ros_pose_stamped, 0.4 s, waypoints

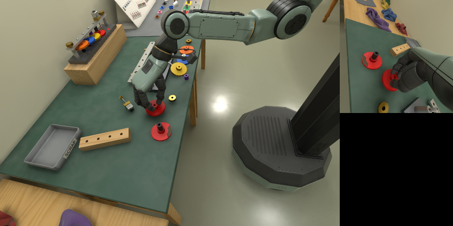R 651 296 864, 3 4 -100, 72 69 5, 14, tips 19 39 149, 32 72 151, 8 72 150, -14 50 70. Base. Camera 450 665 1310, 24 -58 -78, -97 -20 -15
pose: {position: {x: 0.6513, y: 0.2963, z: 0.8636}, orientation: {x: 0.393, y: 0.919, z: 0.024, w: 0.008}}
gripper: {position: 0.0136}
thumb: {thumb_x: 0.0190, thumb_y: 0.0390, thumb_z: 0.1488}
index: {index_x: 0.0318, index_y: 0.0718, index_z: 0.1511}
middle: {middle_x: 0.0079, middle_y: 0.0716, middle_z: 0.1498}
ring: {ring_x: -0.0136, ring_y: 0.0499, ring_z: 0.0695}
base: {forward: 0.0000, left: 0.0000, turn_left: 0.000}

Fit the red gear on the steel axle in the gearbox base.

pose: {position: {x: 0.6474, y: 0.2682, z: 0.8923}, orientation: {x: 0.393, y: 0.919, z: 0.023, w: 0.007}}
gripper: {position: 0.0002}
thumb: {thumb_x: 0.0206, thumb_y: 0.0502, thumb_z: 0.1457}
index: {index_x: 0.0300, index_y: 0.0644, index_z: 0.1489}
middle: {middle_x: 0.0078, middle_y: 0.0682, middle_z: 0.1485}
ring: {ring_x: -0.0136, ring_y: 0.0503, ring_z: 0.0686}
